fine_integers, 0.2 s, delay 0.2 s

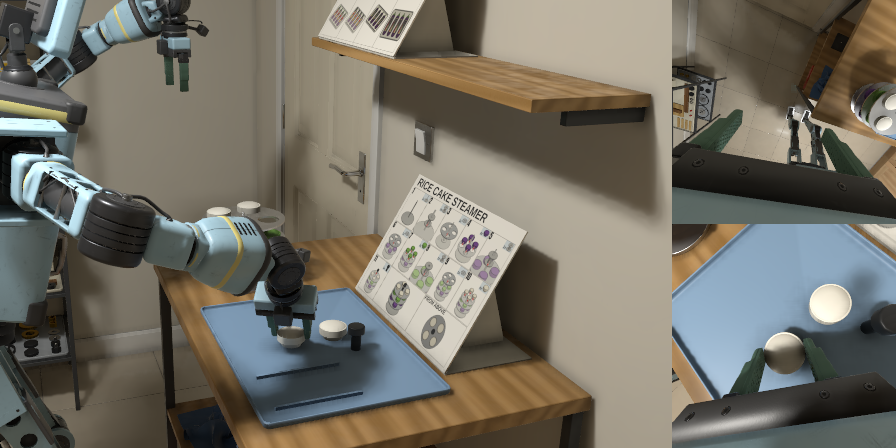R 445 -461 39, 30 40 -87, 80 -60 0, 53. L 481 309 403, 0 0 -100, 0 -100 0, 110. Base. Camera -163 -1718 725, 46 83 -32, 88 -48 2
44540,-46079,3886,-25296,-12656,-6767,5347,48115,30941,40322,31401,7,15,11000,0,0,0

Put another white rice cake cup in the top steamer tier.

44486,-46032,7384,-25300,-12659,-6763,5026,48095,30952,40337,31400,6,20,11000,1,-9,-1
